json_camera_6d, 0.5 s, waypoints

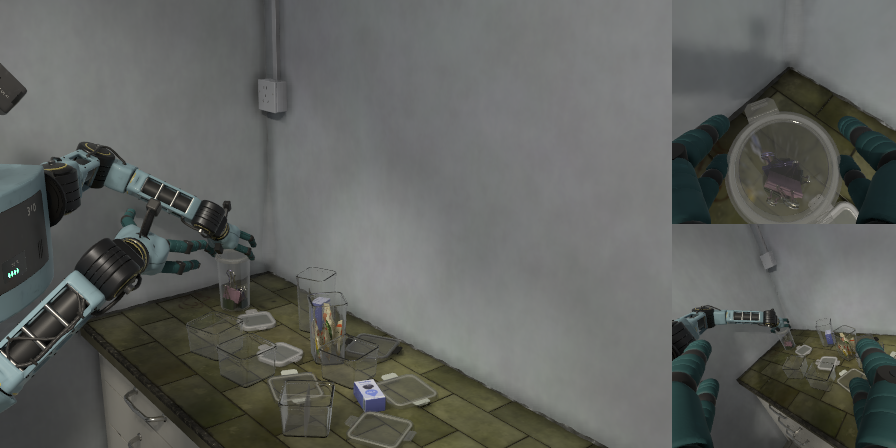R -290 26 1350, 13 -17 98, 92 40 -6, 112, tips 19 -66 131, 19 66 131, -19 66 131, -19 -66 131. L -277 68 2198, 17 38 91, 97 7 -22, 86, tips 18 51 131, 19 -51 131, -19 -53 131, -19 53 131. Camera 896, 0 -95 -30
{"right": {"position": [-0.290, 0.026, 1.350], "rotation": [0.377, -0.902, -0.210, 0.917, 0.396, -0.056], "gripper": 0.112, "thumb": [0.019, -0.066, 0.131], "index": [0.019, 0.066, 0.131], "middle": [-0.019, 0.066, 0.131], "ring": [-0.019, -0.066, 0.131]}, "left": {"position": [-0.277, 0.068, 2.198], "rotation": [0.144, -0.921, 0.362, 0.974, 0.068, -0.215], "gripper": 0.086, "thumb": [0.018, 0.051, 0.131], "index": [0.019, -0.051, 0.131], "middle": [-0.019, -0.053, 0.131], "ring": [-0.019, 0.053, 0.131]}}

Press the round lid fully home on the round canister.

{"right": {"position": [-0.289, 0.025, 1.353], "rotation": [0.377, -0.902, -0.209, 0.917, 0.396, -0.057], "gripper": 0.112, "thumb": [0.019, -0.066, 0.131], "index": [0.019, 0.066, 0.131], "middle": [-0.019, 0.066, 0.131], "ring": [-0.019, -0.066, 0.131]}, "left": {"position": [-0.276, 0.064, 2.197], "rotation": [0.144, -0.920, 0.365, 0.974, 0.067, -0.216], "gripper": 0.086, "thumb": [0.018, 0.051, 0.131], "index": [0.019, -0.051, 0.131], "middle": [-0.019, -0.009, 0.126], "ring": [-0.019, 0.008, 0.126]}}
